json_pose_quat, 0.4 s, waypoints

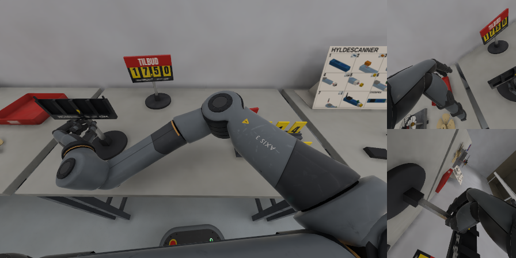R 466 331 136, 99 -4 -12, 4 100 1, 8, tips 17 34 123, 24 58 125, 6 58 124, -14 43 57. L 470 522 372, 0 0 -100, -100 0 0, 96, tips 17 13 122, 29 -106 123, 6 -107 125, -18 -107 121. Base. Camera 129 -6 457, 67 -5 -74, -8 -100 0
{"right": {"position": [0.466, 0.331, 0.136], "rotation": [0.664, 0.016, 0.747, -0.010], "gripper": 0.008, "thumb": [0.017, 0.034, 0.123], "index": [0.024, 0.058, 0.125], "middle": [0.006, 0.058, 0.124], "ring": [-0.014, 0.043, 0.057]}, "left": {"position": [0.470, 0.522, 0.372], "rotation": [0.000, 0.707, -0.707, 0.000], "gripper": 0.096, "thumb": [0.017, 0.013, 0.122], "index": [0.029, -0.106, 0.123], "middle": [0.006, -0.107, 0.125], "ring": [-0.018, -0.107, 0.121]}, "base": [0.000, 0.000, 0.000]}

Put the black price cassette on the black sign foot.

{"right": {"position": [0.466, 0.331, 0.129], "rotation": [0.665, 0.016, 0.747, -0.010], "gripper": 0.000, "thumb": [0.022, 0.068, 0.107], "index": [0.022, 0.038, 0.116], "middle": [0.006, 0.043, 0.115], "ring": [-0.013, 0.043, 0.057]}, "left": {"position": [0.469, 0.522, 0.372]}}
